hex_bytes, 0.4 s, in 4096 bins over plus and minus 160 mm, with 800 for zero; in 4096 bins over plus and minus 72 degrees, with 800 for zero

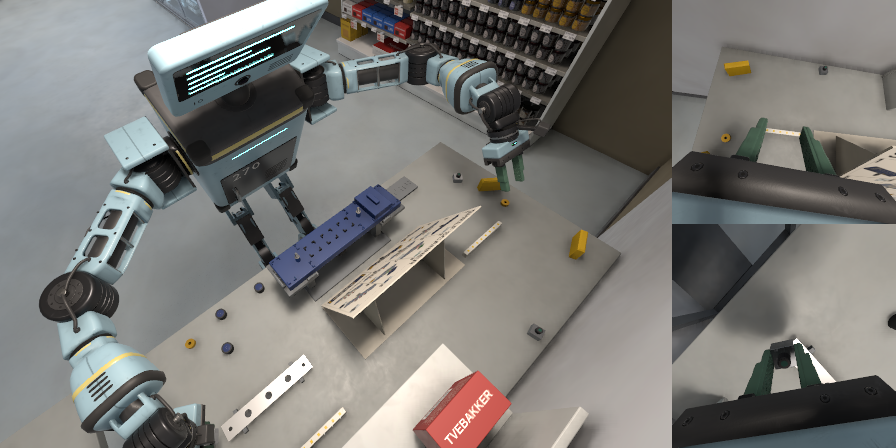R -340 807 -15, 0 100 -1, -20 1 98, 29. L 421 635 541, 33 82 -47, -82 1 -57, 46. Base. Camera 887, -6 83 56, 100 7 0

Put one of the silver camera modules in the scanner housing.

4F0BF758F7FB805964FFF800800800800800800959800800800
